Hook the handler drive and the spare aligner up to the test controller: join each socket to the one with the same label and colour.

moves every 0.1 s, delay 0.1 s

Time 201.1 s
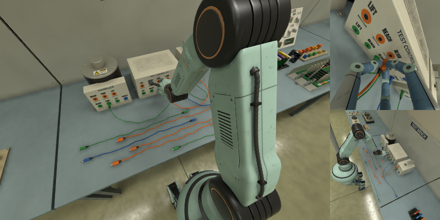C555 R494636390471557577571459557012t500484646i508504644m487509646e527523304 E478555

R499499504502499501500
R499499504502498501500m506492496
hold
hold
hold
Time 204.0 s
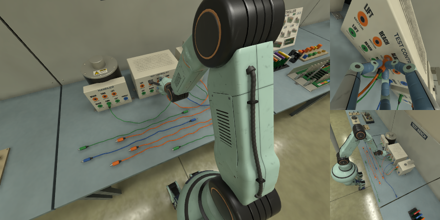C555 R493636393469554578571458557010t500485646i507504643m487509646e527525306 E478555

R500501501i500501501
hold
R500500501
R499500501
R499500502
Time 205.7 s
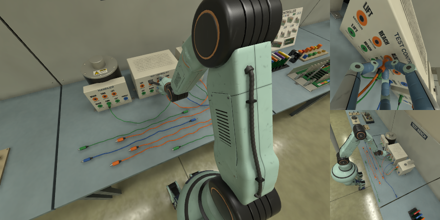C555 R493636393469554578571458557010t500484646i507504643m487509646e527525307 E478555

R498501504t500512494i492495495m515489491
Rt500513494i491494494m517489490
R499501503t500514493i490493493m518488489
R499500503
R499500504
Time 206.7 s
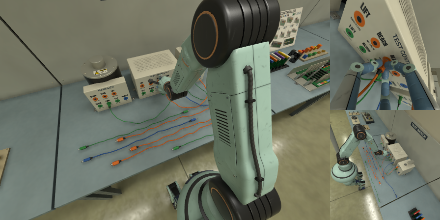C555 R492636395469554578571458557009t500485646i506504642m487508646e526526308 E478555

R497501507
hold
hold
R498501504
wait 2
Rt499514493i492493494m518489489
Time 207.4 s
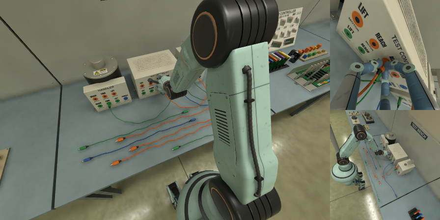C555 R492636396469554578571458557009t500485646i506503642m487508646e526526308 E478555

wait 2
R499501501
R500501499t499510495i494495496m514492492
R500501498t500503499i498498499m505497498
Rt500499500i501501500m499500500
R501500499t500497500i503502500m497501500
R502500498t500495500i504503500m496501500
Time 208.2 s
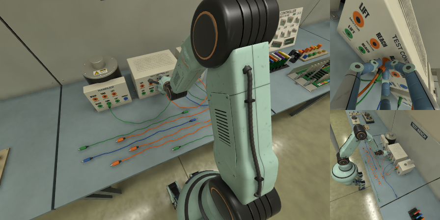C555 R492636395469554578571458557012t500484646i506504642m486510646e526526308 E478555

R503500493t500492500i510506502m493502500
R504500489i510506503m495502500
R503500492t500497500i509505503
Ri506503502
hold
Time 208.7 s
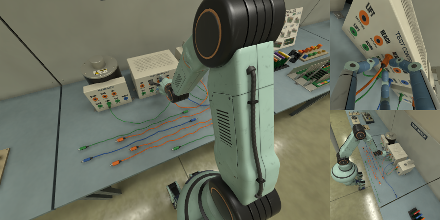C555 R494636392469554578571458557030t500476646i518511645m480512646e527524306 E478555

Ri502501501
R501498498
R506492491499500499500t500503499i496498499m504497499
R512486484t500499500i501500500m499500500
R518483477498499499500t500504499i495497498m505497498
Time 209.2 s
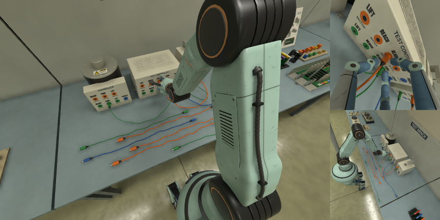C555 R496633388469555578570458557028t500477646i518511646m481511646e529521302 E478555

R521483476497500499500t500498501i501501501m499501501
R523490483498506499500t500504499i495497498m505497498
R525498491499511500500t500499501i503502501m498501501
R528502498499513500500m498501501
R533502502500514499500i503502502
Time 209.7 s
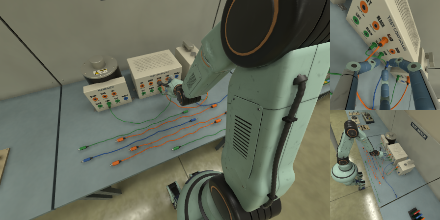C555 R510628381479557579577459550027t500478646i518511646m482510646e534515293 E478555

R538502504500514499500
R541502506500514500500
R546502509500514500500
R548502511500514500500
R549502513500515500500
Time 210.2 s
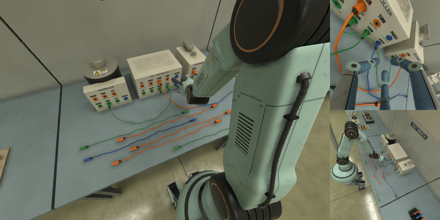C555 R534630385500557582587459529029t500477647i520511647m480511647e538515295 E478555

R550503514500515499500m501500500
R550504514500514499500
R549504514500514499500
R549505514500514499500
R548504514500514500500
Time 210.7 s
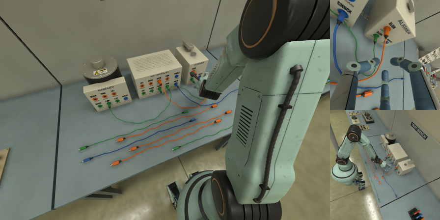C555 R559631391519558579591459507029t500477647i520511647m481511646e543518300 E478555

R546505513500514500500
R543505513500514499500
R542506513501515499500
R540507512501515500500
R540510512500516500500
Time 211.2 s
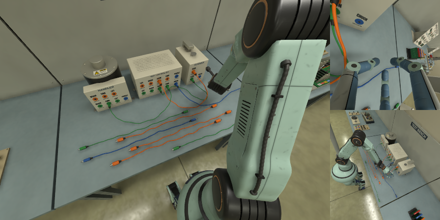C555 R584634398540557572590459483029t500477647i520511647m481511646e549523308 E478555

R540512512500516499500
R540514511500515499500
R539515511500515500500
R539518512500516500500
R537519512500516499500
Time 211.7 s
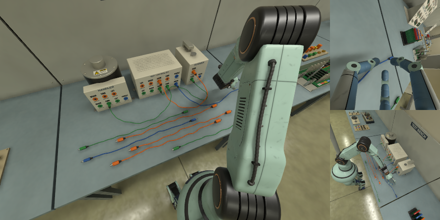C555 R606641404558558557581459458029t500477647i520511647m481511646e555533319 E478555

R536520512500515499500
R538522513500516500500
R539523513500516500500
R537522511500515500500
R528517509500511499500
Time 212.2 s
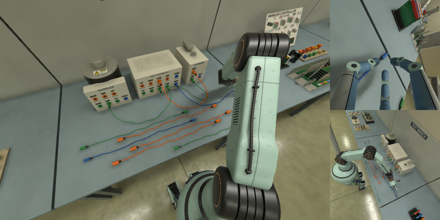C555 R630654411574558535563459434029t500477647i520511647m481511646e564554333 E478555

R518512507500507499500
R509506504500504500500
R503502501
hold
hold
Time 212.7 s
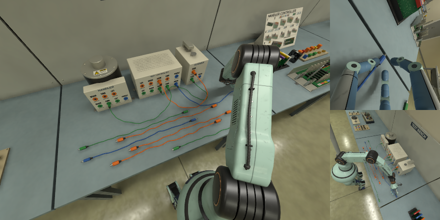C555 R635658412576558529558459430029t500477647i520511647m481511646e567560336 E478555

hold
R506503504501499499500
R511506507
R510508506501499500500
R506507504
R503505502
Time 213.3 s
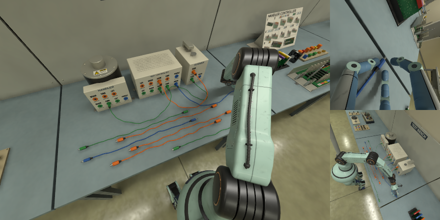C555 R638660414576557531559459430029t500477647i520511647m481511646e569563336 E478555

R500504500
R499503500
R500503500
R500502500
hold
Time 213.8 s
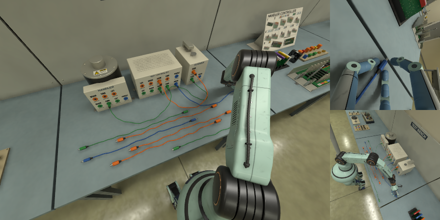C555 R639662415576557531559459430029t500478646i520511647m481511646e569565337 E478555

hold
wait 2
R500502500t500511500i490494500m509494500
R500504500t500503499i495497498m503498499
Rt500503499i494497498m505497498
R500502500t500503499i495497498m505497498
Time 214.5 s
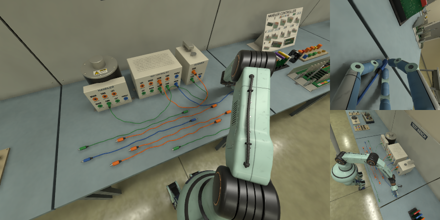C555 R639663415576557531559459430016t500484645i513508646m486509646e569566337 E478555

hold
hold
hold
Rm503496498
hold
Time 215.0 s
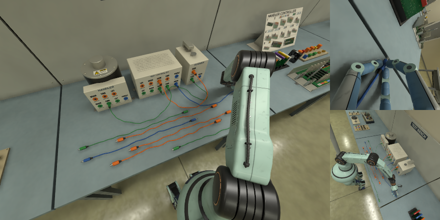C555 R639663415576557532559459430011t500486646i510506645m488508646e569566337 E478555

hold
hold
R501492499t500503499i498499499m504496498
R500484499499499500500m504495498
R498482500500494500500i499499500m502496499
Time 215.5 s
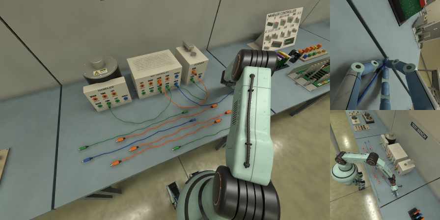C555 R639660415576557532559459431010t500485646i509505645m489508646e569565337 E478555

R496485501500490500500
R490488502499487500500
R484491504499486500500
R477493506500485500500
R473494507500485500500
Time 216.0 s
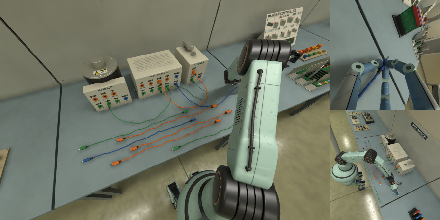C555 R631653417566557549574459448010t500485646i508505645m488508646e568553332 E478555

R471495507500485500500
R469496507500485500500
R469497505499484501500
R471498503499485501500
R473499501500485500500
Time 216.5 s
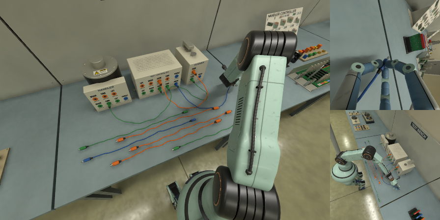C555 R616651420551558564585458469010t500485646i508505645m488508646e565548330 E478555

R476499500500484500500
R478499499500484500500
R480500498500485500500
R480500497500484501500
R480500497500484501500t500504498i499500499m503495498
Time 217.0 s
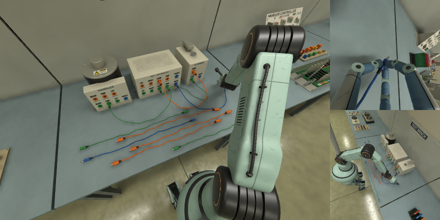C555 R603651420532557575591458494010t500485646i508505645m488508646e564544327 E478555

R480500496500485500500t500505498i498499499m504494497
R480501496500484500500m505494497
R479500496500484500500
R479500496500485500500
R477500497500484501500m504494497
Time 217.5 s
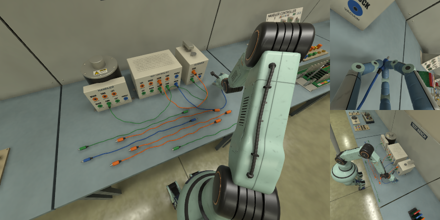C555 R589651418507558582588458522008t500486646i506504644m489508646e565541325 E478555

R477500499500484501500
R476500499500485500500
R474500499500485500500
R471502500499485500500m503495498
R470504503499487500500m503494498
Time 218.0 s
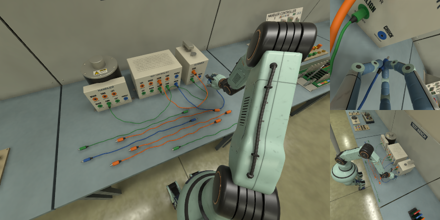C555 R575651417484558580578458546008t500486646i506504644m489508646e565542325 E478555

R475503504499491501500
R483502502499494501500t500504499i502501501m502495499
R491501501500496500500t500503499m504497498
Ri501501501
hold
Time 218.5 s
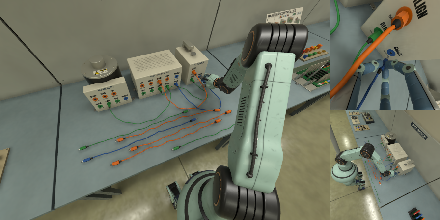C555 R566653418475559577573459555009t500486646i508504645m488508647e564543326 E478555

R500500500
hold
hold
R498499502499501500500
R497499505499503500500
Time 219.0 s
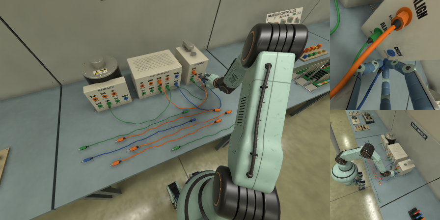C555 R566653418475559577573459555009t500486646i508505645m489509647e564543326 E478555

R496499505499503500500
R497499504498503500500
hold
R499499501
hold
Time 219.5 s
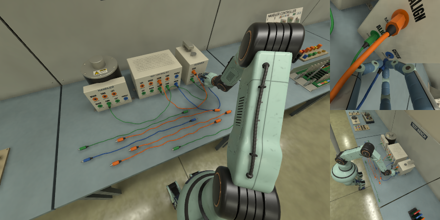C555 R565652420478560577575460552009t500486646i508505645m489509647e561542326 E478555

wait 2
R500500501
R500500502
R499500503
hold
R500499502
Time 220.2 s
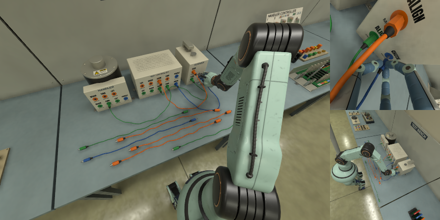C555 R564652421478560577575460553009t500486646i508505645m489509647e561543326 E478555

R500499501
R499500501
R499500502
hold
hold
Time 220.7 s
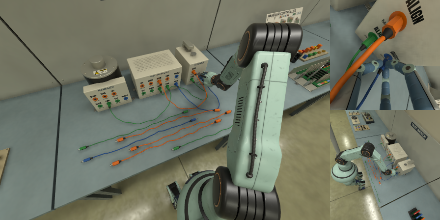C555 R564652422478560577575460553009t500486646i508505645m489509646e561543327 E478555

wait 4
R499500502
hold
R499500502
R499501503
R499501503t500504499i499499499m504495498
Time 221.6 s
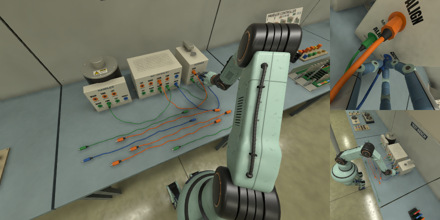C555 R564652423478561577575460552009t500486646i508505645m489509646e561543327 E478555

Rt500504498m505495497
R499500502t500505498i498498498m506495497
Rt500506498i497498499
Rm506494497
Rt500505498
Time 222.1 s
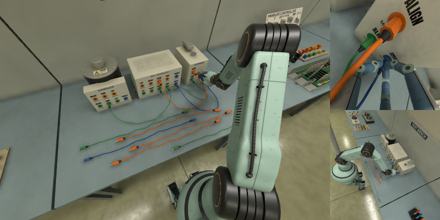C555 R564652423478561577575460553006t500487646i506503644m489509646e561543327 E478555

Rm507493496
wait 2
Rt500509496i495498497m510491494
Rt500510495i493496495m513490492
R500501502t500511495
hold
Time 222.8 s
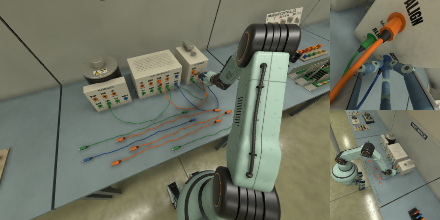C555 R564652423478560577575460553005t500487646i505503643m490509646e561543327 E478555

hold
hold
R499501503
hold
R498501504
hold
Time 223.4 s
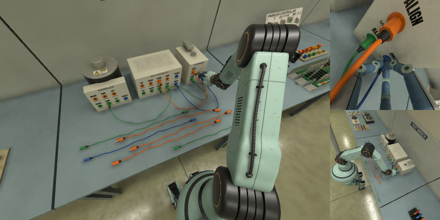C555 R564652424478560577575460552005t500487646i504502643m490509646e561544327 E478555

R498501504
R498501505
hold
R499502503
R498502504
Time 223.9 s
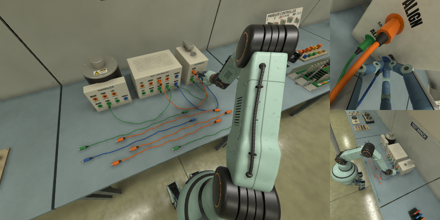C555 R563652425479561577575460552000t500490645i502501642m493508645e560544328 E478555

R498502504
R498502504
R498502504
hold
hold
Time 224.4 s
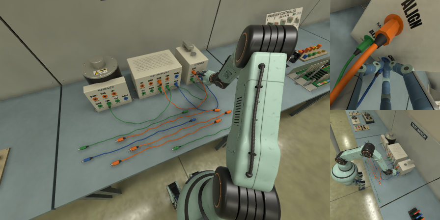C555 R563652426479561577575460552000t500490645i502501642m493508645e560544328 E478555

hold
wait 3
R499501501
R500499499i496497498
R501499497t500502498i501500500m505494496
R501500496t500494500i510505503m495499499
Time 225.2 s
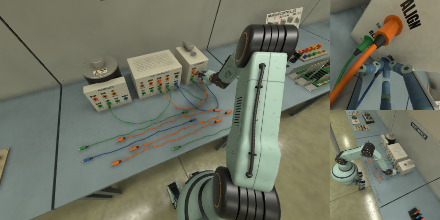C555 R563651425479560577575460552000t500490645i503501642m493508645e560544327 E478555

R502501495t500489501i515509504m489503501
R502501495t500489502i515509505m488503502
R502500495m489504503
R502501495501500501500m494502501
R501503497506498502500m498501500
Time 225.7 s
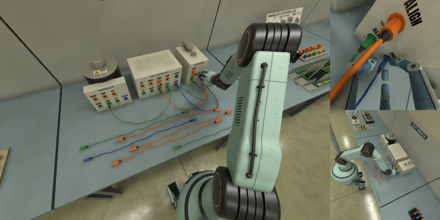C555 R564651422478560577576460552028t500478647i519510647m481511647e561543327 E478555

R501505500511495503500
R501506501513495504500
R500506501513495505500m501500500
R500506501514494505500
R500506501513495504500
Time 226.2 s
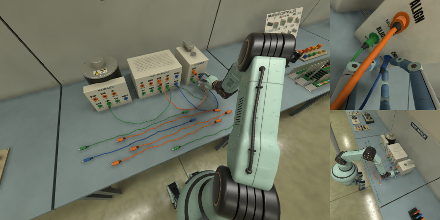C555 R564654423468542585574455550028t500478647i519511647m481511646e566550330 E478555

R501503500508497503500
hold
hold
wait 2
R500501500t500506500i495497500m504497501
hold
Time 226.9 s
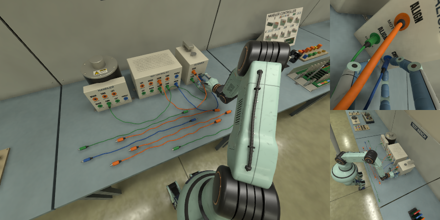C555 R564654423463532587574453548028t500478647i519511647m481511646e569556333 E478555

Rt500506500i495497500m504497500
Rt500506499i494497499m506497499
Rt500506500i495497500m506497500
Rt500505500i495497500m505497500
Rt500501500i499500499m501499499
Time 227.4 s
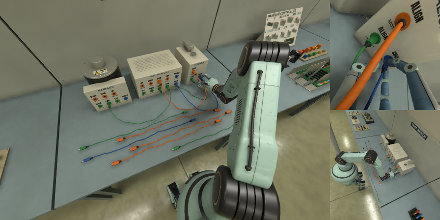C555 R564655423463532587574453548012t500487647i513507647m487507647e569556333 E478555

Rt500505498i493496497m507496497
Rt500508497i490494495m510494495
hold
Rt500507497
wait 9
R499500501t500511494i485492491m515491491
R499499502t500517490i477487485m523487485
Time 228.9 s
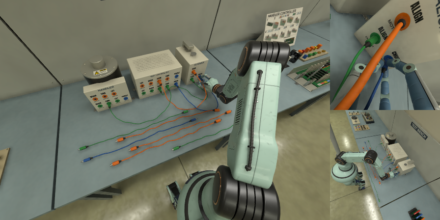C555 R564654423463532587574453548010t500489647i512506647m488507647e569556333 E478555

Rt500520488i474485482m526485482
R499500503m526485482
R499500503
R499500504i475486482
R498500505
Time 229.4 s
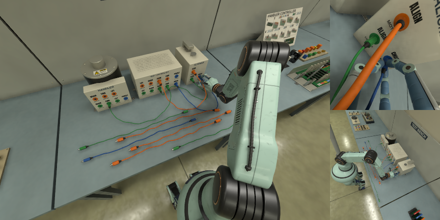C555 R564654423463532587574453548007t500490646i510506647m488506647e569556334 E478555

R498500505
R498501506
R497501507
hold
R497500507
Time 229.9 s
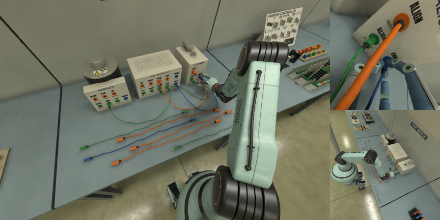C555 R563654424463532587574453548007t500490646i510506646m488506647e569557334 E478555

hold
R498500506
hold
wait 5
R499500502
R500500498t500515492i481489488m521490487
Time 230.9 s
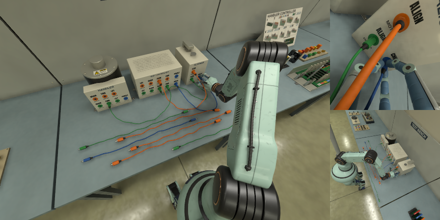C555 R563654425464532587574453548007t500490646i510505646m488506647e568557334 E478555

R500500498t500505498i493496497m507496497
R501500498t500499500i501500500m499500500
R501500498t500497500i502501500m497501500
R501500497t500495499i504502499m496502499
R503500492t500489499i508505499m492504499
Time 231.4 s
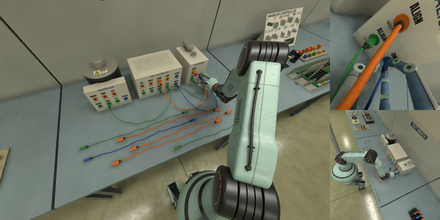C555 R563654423463532587574453548013t500487647i513507647m486507648e569556333 E478555

R505500488t500491500m494504499
R504500491i505503500m497503500
R501500497t500499500
hold
hold
R509497493499501499500
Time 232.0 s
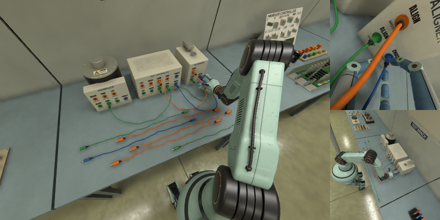C555 R565654420464532587574453548029t500478646i519511646m481511647e570555332 E478555

R518493486497502498500
R527490481495503498500
R532489478494504498500
R535490476494509498500
R535493478495514499500
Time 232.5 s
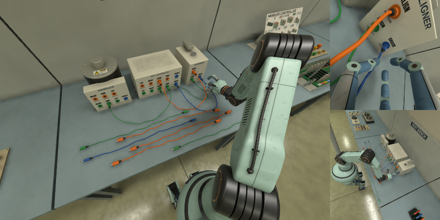C555 R576651412469539587575454548029t500478646i519511646m481511647e575548327 E478555

R536493479496516500500
R535493481496517500500
R534494483495518500500
R534494483495518501500
R533494484496517500500
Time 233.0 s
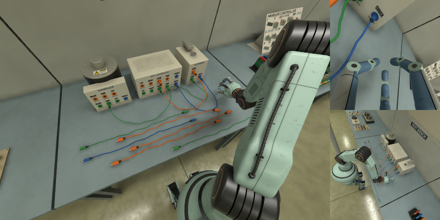C555 R596647401495547588586457528029t500478646i519511646m481511647e576538319 E478555

R534494484496518500500
R532494484496518500500
R531495483495518500500
R529495482495518500500
R528497481496518500500
